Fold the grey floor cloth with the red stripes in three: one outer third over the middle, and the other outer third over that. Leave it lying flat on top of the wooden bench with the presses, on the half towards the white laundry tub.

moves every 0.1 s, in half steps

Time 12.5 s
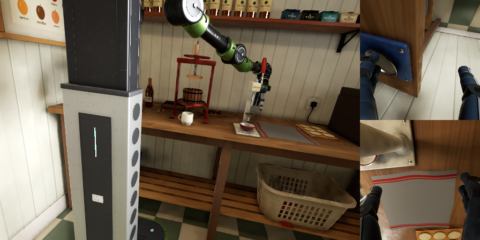C517 R632553541500600500519500598126t500425646i512574647m488574647e568481506 L349580533472588539476533409126t500575645i512426647m488426647e400538448

R496496498t500501500i500499500m500499500 L496500498
R507484514505504493500t500509500i500491500m500491500 L478496495502492501500
R525464539516510483500t500512500i500488500m500488500 L448488489504480502500
R534442558522516474500t500511500i500489500m500489500 L425482483507472503500
R534428564524522473500t500510499i500490499m500490499 L414478479507468503500
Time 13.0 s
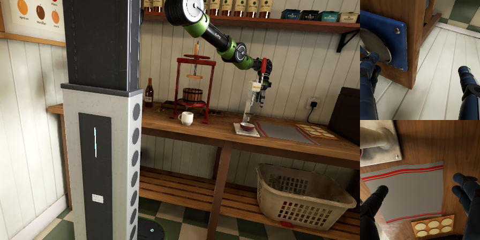C517 R637546548511599508525489596106t500437646i512561647m488561647e568479507 L339578531467586538487536408126t500575645i512426647m488426647e401539451

R532420563525526476500t500511500i500489500m500489500 L414478472507468503500
R531416559525528478500t500511500i500489500m500489500 L414478468507468505500
R535412552526532479500t500512500i500488500m500488500 L417478460507468505500
R539408542528536479500t500511500i500489500m500489500 L418476457507468505500
R542410529528540481500t500511500i500489500m500489500 L422476454504468506500
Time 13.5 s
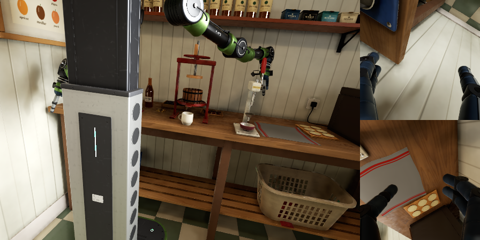C517 R646529561529593521542468585076t500453646i512546647m488546647e569473509 L322573524457583534507541409126t500575645i512426647m488426647e402541460

R545414517529544484500t500511500i500488500m500488500 L425476451504468506500
R546422504528548486500t500512500i500488500m500488500 L427478447504470506500
R545430495527550488500t500503500i500498500m500498500 L428478444504470506500
R542438487526552489500t500512498i500491499m500491499 L433476439504470506500
R538448481525552493500t500502499i500498499m500498499 L436476436504470506500
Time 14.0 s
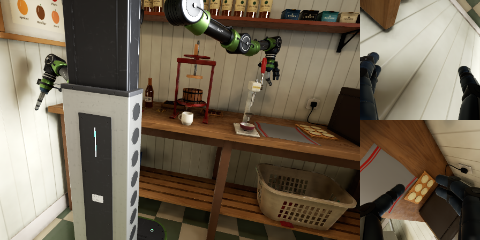C517 R657512562549584525564447555051t500466646i512534647m488534647e572468507 L306568512446580525526545414126t500575645i512426647m488426647e399542467

R536454476524552495500t500511497i500491498m500491498 L450482448502478505500
R535458474523552497500t500501500i500499500m500499500
R533460468522552499500t500499501 L489498489
R532460466522554499500i500502501m500502501
R530460465523554501500
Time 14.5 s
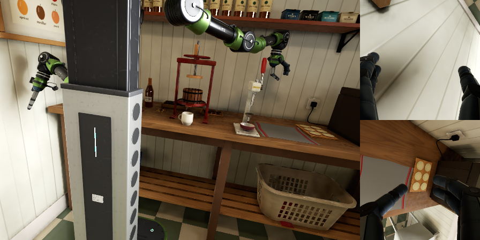C517 R667502556560578515578438510043t500470645i512529646m488529646e575466503 L300565505442579521533546418126t500575645i512426647m488426647e397542470

R527464462523554501500
R525468456523552503500
R522474453522552505500
R522482448521554507500
R519490445520554509500
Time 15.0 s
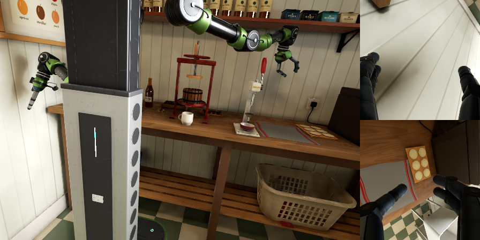C517 R672497547561579504576442471043t500469645i512530646m488530646e579465498 L300566506442579521533546418126t500575645i512426647m488426647e397542469

R515498443518554510500
R511506444517552511500
R508516445518552514500
R504526445517552516500
R498532447517554516500
